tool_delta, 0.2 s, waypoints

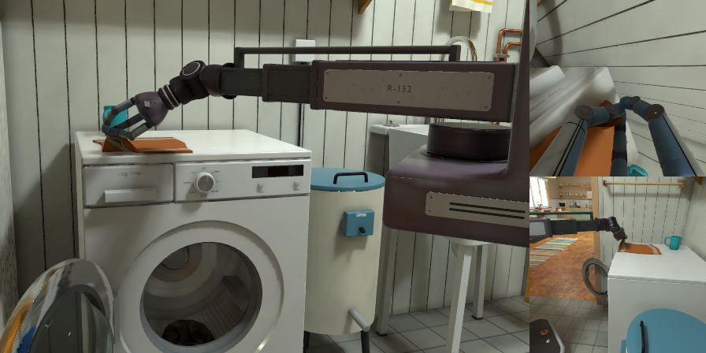R -368 149 1296, -85 53 -7, -47 -68 56, 3, tips 0 2 140, 10 6 148, -10 10 149. Camera 1052, 1 19 98, 100 -3 0

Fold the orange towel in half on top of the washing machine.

R485513497500502526497t500506496i497497498m503493497
